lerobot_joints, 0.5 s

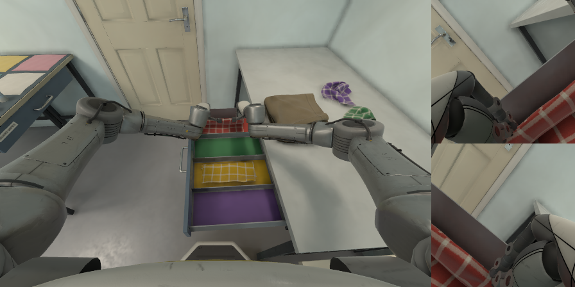R joints 59 37 -86 75 9 -40 89, 806 -132 758, 28 2 -96, 95 14 28, 0, tips 18 45 134, 25 52 135, 7 53 136, -11 52 131. L joints 70 28 -102 75 14 -51 107, 794 49 758, 28 1 -96, -96 3 -28, 0, tips 19 -53 132, 27 -58 137, 6 -48 133, -11 -52 132. Torso joints 683. Base. Head 0 52. Camera 133 -1 1375, 62 0 -79, 0 -100 0
{"right_j1.pos": 59.5, "right_j2.pos": 37.2, "right_j3.pos": -85.7, "right_j4.pos": 75.3, "right_j5.pos": 8.9, "right_j6.pos": -40.2, "right_j7.pos": 88.8, "right_grip.pos": 0, "right_thumb_x.pos": 17.7, "right_thumb_y.pos": 45.4, "right_thumb_z.pos": 133.6, "right_index_x.pos": 24.7, "right_index_y.pos": 52.3, "right_index_z.pos": 135.1, "right_middle_x.pos": 7.4, "right_middle_y.pos": 53.3, "right_middle_z.pos": 135.8, "right_ring_x.pos": -11.5, "right_ring_y.pos": 51.5, "right_ring_z.pos": 131.1, "left_j1.pos": 70.4, "left_j2.pos": 28.3, "left_j3.pos": -101.6, "left_j4.pos": 74.6, "left_j5.pos": 13.5, "left_j6.pos": -50.9, "left_j7.pos": 107.3, "left_grip.pos": 0, "left_thumb_x.pos": 19.2, "left_thumb_y.pos": -53.4, "left_thumb_z.pos": 132.1, "left_index_x.pos": 26.9, "left_index_y.pos": -57.7, "left_index_z.pos": 136.8, "left_middle_x.pos": 5.9, "left_middle_y.pos": -47.9, "left_middle_z.pos": 132.6, "left_ring_x.pos": -11.4, "left_ring_y.pos": -51.6, "left_ring_z.pos": 131.7, "t1.pos": 682.9, "forward.pos": 0.0, "left.pos": 0.0, "turn_left.pos": 0.0, "pan.pos": -0.1, "tilt.pos": 51.6}

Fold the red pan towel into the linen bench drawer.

{"right_j1.pos": 59.4, "right_j2.pos": 38.1, "right_j3.pos": -86.5, "right_j4.pos": 77.9, "right_j5.pos": 12.3, "right_j6.pos": -41.5, "right_j7.pos": 87.4, "right_grip.pos": 0, "right_thumb_x.pos": 20.7, "right_thumb_y.pos": 73.4, "right_thumb_z.pos": 119.6, "right_index_x.pos": 19.9, "right_index_y.pos": 34.0, "right_index_z.pos": 126.7, "right_middle_x.pos": 5.8, "right_middle_y.pos": 43.5, "right_middle_z.pos": 130.3, "right_ring_x.pos": -11.5, "right_ring_y.pos": 51.3, "right_ring_z.pos": 130.9, "left_j1.pos": 70.3, "left_j2.pos": 28.6, "left_j3.pos": -101.6, "left_j4.pos": 76.6, "left_j5.pos": 17.0, "left_j6.pos": -51.6, "left_j7.pos": 105.6, "left_grip.pos": 0, "left_thumb_x.pos": 21.1, "left_thumb_y.pos": -75.7, "left_thumb_z.pos": 120.1, "left_index_x.pos": 20.2, "left_index_y.pos": -34.6, "left_index_z.pos": 126.5, "left_middle_x.pos": 5.6, "left_middle_y.pos": -44.2, "left_middle_z.pos": 130.4, "left_ring_x.pos": -11.4, "left_ring_y.pos": -51.6, "left_ring_z.pos": 131.7, "t1.pos": 682.9, "forward.pos": 0.0, "left.pos": 0.0, "turn_left.pos": 0.0, "pan.pos": -0.1, "tilt.pos": 51.6}
